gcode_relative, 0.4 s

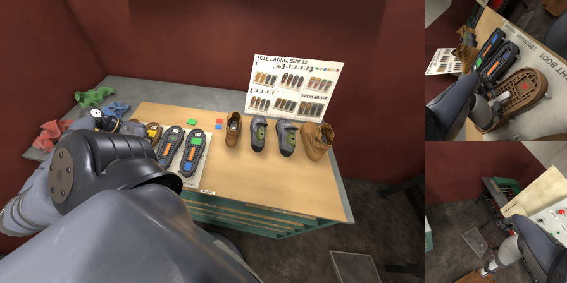R 422 -421 364, 0 0 -100, 91 -42 0, 96, tips 15 -12 123, 21 106 124, 4 106 125, -13 107 122, -28 104 102. L 185 574 60, 23 20 -95, -61 79 2, 3, tips 17 -33 107, 19 -57 108, 7 -45 65, -10 -43 57, -21 -41 52. Base. Head 45 53. Camera 103 52 642, 42 42 -80, 70 -71 0

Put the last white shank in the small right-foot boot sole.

T2 G91 G1 X0.3 Y0.0 Z-3.1 A-0.4 B-1.1 C-0.5 S0.1
